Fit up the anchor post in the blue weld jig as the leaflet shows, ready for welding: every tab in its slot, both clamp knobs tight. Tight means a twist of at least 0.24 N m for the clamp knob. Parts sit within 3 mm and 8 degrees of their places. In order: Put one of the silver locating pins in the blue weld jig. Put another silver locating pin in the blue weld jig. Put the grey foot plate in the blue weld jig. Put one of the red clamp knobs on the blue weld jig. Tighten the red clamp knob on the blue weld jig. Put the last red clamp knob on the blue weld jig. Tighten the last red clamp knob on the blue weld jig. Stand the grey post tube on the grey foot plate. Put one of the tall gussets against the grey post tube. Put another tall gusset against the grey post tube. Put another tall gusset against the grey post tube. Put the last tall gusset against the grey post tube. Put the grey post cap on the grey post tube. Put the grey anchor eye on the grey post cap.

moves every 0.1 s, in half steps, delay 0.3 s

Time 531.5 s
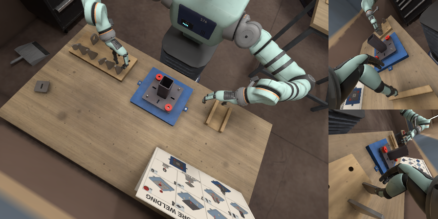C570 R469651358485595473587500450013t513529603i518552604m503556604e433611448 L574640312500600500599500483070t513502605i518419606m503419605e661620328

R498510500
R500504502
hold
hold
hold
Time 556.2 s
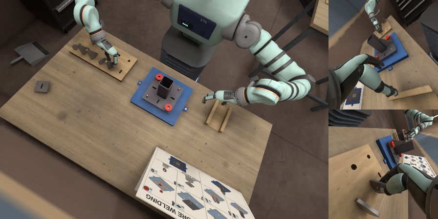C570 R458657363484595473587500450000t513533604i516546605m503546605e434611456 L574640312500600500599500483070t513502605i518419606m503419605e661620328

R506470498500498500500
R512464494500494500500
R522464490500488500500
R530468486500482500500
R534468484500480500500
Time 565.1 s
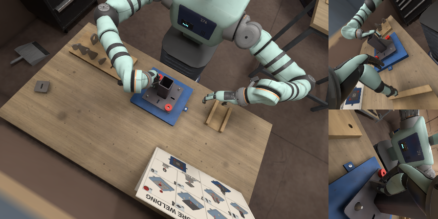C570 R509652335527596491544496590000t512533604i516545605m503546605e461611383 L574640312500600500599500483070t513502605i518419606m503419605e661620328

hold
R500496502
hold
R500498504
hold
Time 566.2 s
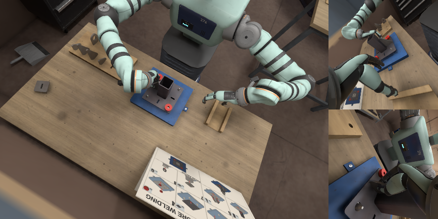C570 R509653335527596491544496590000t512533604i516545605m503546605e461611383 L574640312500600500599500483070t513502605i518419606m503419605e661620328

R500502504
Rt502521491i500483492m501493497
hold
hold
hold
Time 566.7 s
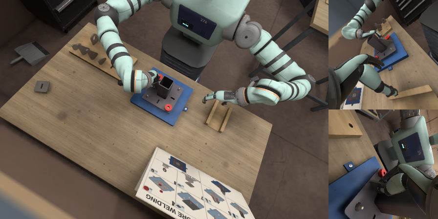C570 R509653335527596491544496590000t511533604i516545605m503546605e461612383 L574640312500600500599500483070t513502605i518419606m503419605e661620328

R498498504
hold
hold
Rt502523489
hold
R500496504
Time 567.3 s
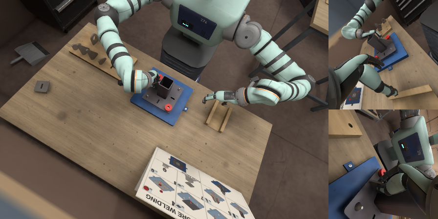C570 R509652335527596491544496590000t512532604i519545605m503545605e461611383 L574640312500600500599500483070t513502605i518419606m503419605e661620328

hold
hold
hold
R498498504t501515494i498489495m501496498
Rt500504499i499497499m500499500
Rt500499500i500501500m500501500
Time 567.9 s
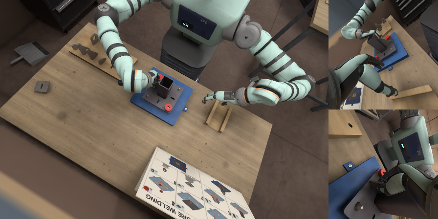C570 R509652335527596491544496590000t513532604i519545605m503545605e461611383 L574640312500600500599500483070t513502605i518419606m503419605e661620328

Rt500499500i500502500m500502500
Rt500499500i501502500m500502500
Rt500498500i500502500m500503500
Rt500493500i500507500m500507500
Ri499507500
Rt500496500
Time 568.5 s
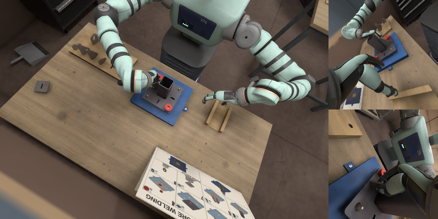C570 R509652335527596491544496590006t512530604i519547605m503548605e461611383 L574640312500600500599500483070t513502605i518419606m503419605e661620328

hold
Ri499501500
hold
hold
R494492508
R488482512
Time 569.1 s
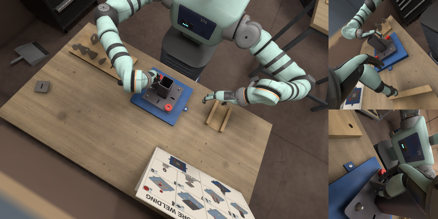C570 R509652335527596491544496590019t512524605i518555605m503554605e461611383 L574640312500600500599500483070t513502605i518419606m503419605e661620328

R478466516
R470454520
R466456524500490504500
R462468526498478508500
R460478524498474510500
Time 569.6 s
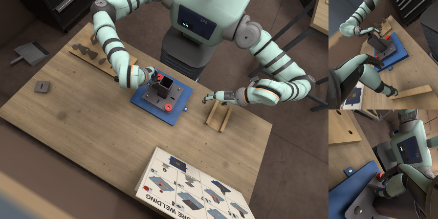C570 R505646338527596491544496590019t512524605i518555605m503554605e458607386 L574640312500600500599500483070t513502605i518419606m503419605e661620328

R460486524498472512500
R458490524498470514500
R456490524498472514500
R458490526498472512500
R458490528496470512500
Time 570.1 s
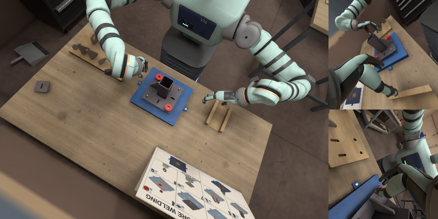C570 R493641344519598494521502598019t512524605i518555605m503554605e456595390 L574640312500600500599500483070t513502605i518419606m503419605e661620328

R458490528496472512500
R458490526498472512500
R458490526498472514500
R460490524498472514500
R460490524498470512500
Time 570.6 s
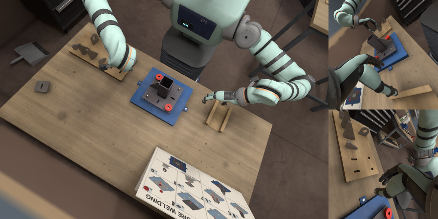C570 R481639351509599495493505600019t512524605i518555605m503554605e455585396 L574640312500600500599500483070t513502605i518419606m503419605e661620328

R460490526496470512500
R460488526496472512500
R458488526498472512500
R458490524498472512500
R458492524496472512500
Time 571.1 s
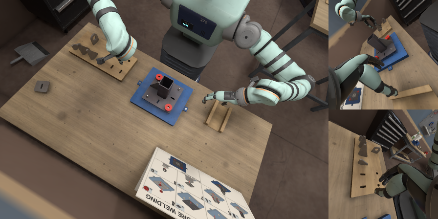C570 R469637357499600493465506594019t512524605i518555605m503554605e454577404 L574640312500600500599500483070t513502605i518419606m503419605e661620328

R458490526496472514500
R458490528498472514500
R458490528498472512500
R456490528496472512500
R452496528498472508500
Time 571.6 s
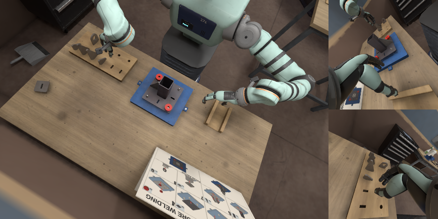C570 R457635363490599489440503580019t512524605i518555605m503554605e451572415 L574640312500600500599500483070t513502605i518419606m503419605e661620328

R450502530500472504500
R448506532500470502500
R450510532500470502500
R456520530500478500500
R466528524500486500500
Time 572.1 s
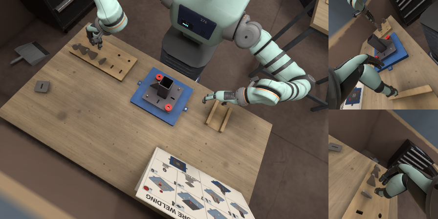C570 R442635371489598484418500558019t512524605i518555605m503554605e446572431 L574640312500600500599500483070t513502605i518419606m503419605e661620328

R478528516
R488524510
R496512504
hold
R502496502
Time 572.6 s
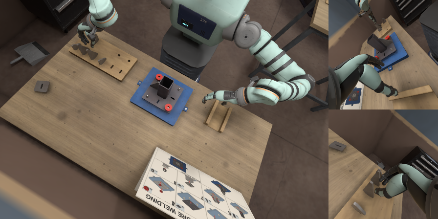C570 R435642376490598483413500550019t512524605i518555605m503554605e442578440 L574640312500600500599500483070t513502605i518419606m503419605e661620328

hold
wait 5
R502500500
R502504500
R500508502
R500508502
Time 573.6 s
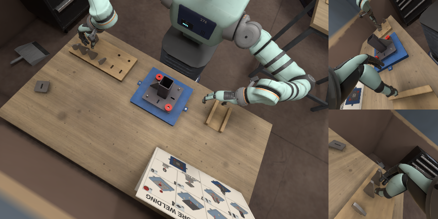C570 R435643376490598483414500550019t512524605i518555605m503554605e442578440 L574640312500600500599500483070t513502605i518419606m503419605e661620328

R502508502498498500500
R502508502
R500508502
R500508502
R500508502
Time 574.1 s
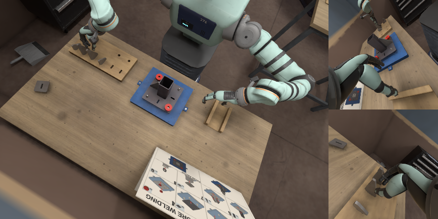C570 R436646375490598482413500550019t512524605i518555605m503554605e441579439 L574640312500600500599500483070t513502605i518419606m503419605e661620328

R502508502
R502508502
R500508502
R500508502
R500508500
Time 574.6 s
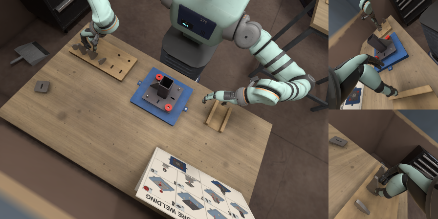C570 R436649375490598482413500550019t512524605i518555605m503554605e441580438 L574640312500600500599500483070t513502605i518419606m503419605e661620328

R502508500
R502508502
R500508504
R500508502
R500508502
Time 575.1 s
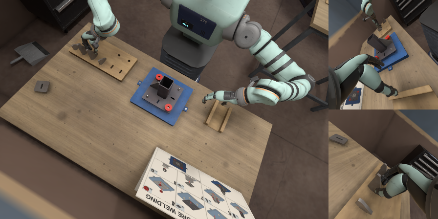C570 R436653375490598482413500550019t512524605i518555605m503554605e440581437 L574640312500600500599500483070t513502605i518419606m503419605e661620328

R500508502
R500508502
R500508502
hold
hold
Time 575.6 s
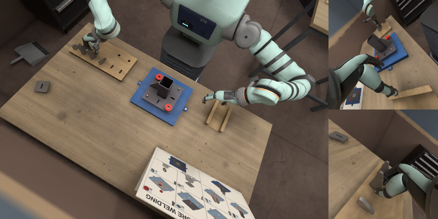C570 R436655375490598482413500550019t512524605i518555605m503554605e440583436 L574640312500600500599500483070t513502605i518419606m503419605e661620328

hold
R500500502t500505500i500495500m500495500
hold
Rt500505500i500494500m500495500
R500498504t500505500i500494500m500495500
Rt500505500i500494500m500495500
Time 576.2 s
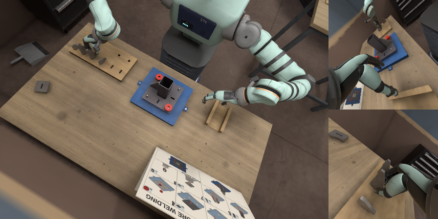C570 R435657375490598482413500550012t512527605i518552606m503551605e440583435 L574640312500600500599500483070t513502605i518419606m503419605e661620328

Rt500505500i500494500m500495500
Rt500501499i500496499m500500499
Rt501510496i499493497m501497498
Rt502519492i499488494m501495497
Rt503526488i499487492m501493496
